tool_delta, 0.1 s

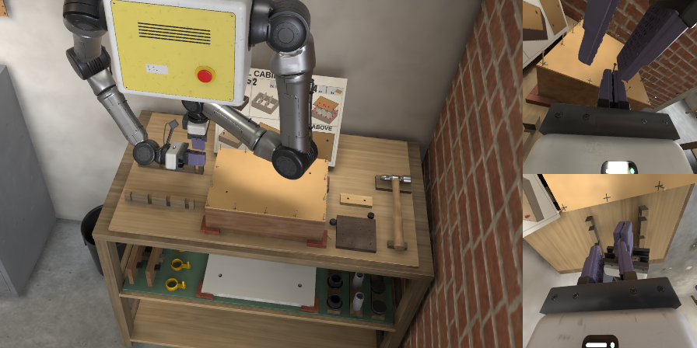R -125 1196 1258, 0 100 0, -11 0 -99, 25. L -118 1244 1232, 99 0 -12, -11 -32 -94, 1. Base. Camera 1416, 4 73 69, 100 -5 0

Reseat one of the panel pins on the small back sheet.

R499502500500500500491 L500490500500499516499 B500500500
